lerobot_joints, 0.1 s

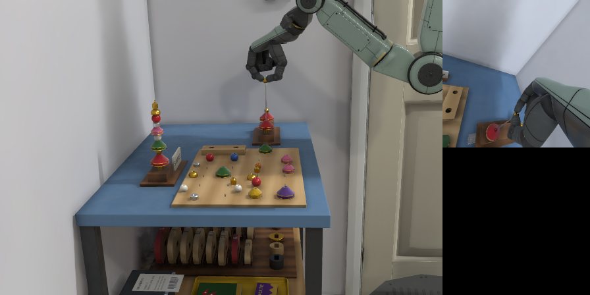R joints -2 0 130 -17 -93 20, 538 -30 933, 6 -2 -100, 90 -43 6, 1, tips 22 40 129, 24 68 131, 8 53 82, -13 49 72. Torso joints 655. Base. Camera 276 1308 1155, 27 -92 -29, -96 -27 -4
{"j1.pos": -1.8, "j2.pos": 0.3, "j3.pos": 130.0, "j4.pos": -17.1, "j5.pos": -92.9, "j6.pos": 20.5, "grip.pos": 1, "thumb_x.pos": 22.2, "thumb_y.pos": 40.3, "thumb_z.pos": 129.1, "index_x.pos": 24.4, "index_y.pos": 67.9, "index_z.pos": 131.1, "middle_x.pos": 8.2, "middle_y.pos": 53.1, "middle_z.pos": 81.8, "ring_x.pos": -13.3, "ring_y.pos": 49.2, "ring_z.pos": 72.4, "t1.pos": 654.8, "forward.pos": 0.0, "left.pos": 0.0, "turn_left.pos": 0.0}

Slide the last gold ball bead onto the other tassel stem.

{"j1.pos": -0.8, "j2.pos": -1.1, "j3.pos": 129.1, "j4.pos": -15.2, "j5.pos": -89.9, "j6.pos": 21.6, "grip.pos": 0, "thumb_x.pos": 22.2, "thumb_y.pos": 43.3, "thumb_z.pos": 127.9, "index_x.pos": 24.8, "index_y.pos": 64.7, "index_z.pos": 129.2, "middle_x.pos": 8.2, "middle_y.pos": 53.3, "middle_z.pos": 81.3, "ring_x.pos": -13.3, "ring_y.pos": 49.2, "ring_z.pos": 72.5, "t1.pos": 654.7, "forward.pos": 0.1, "left.pos": 0.0, "turn_left.pos": 0.0}
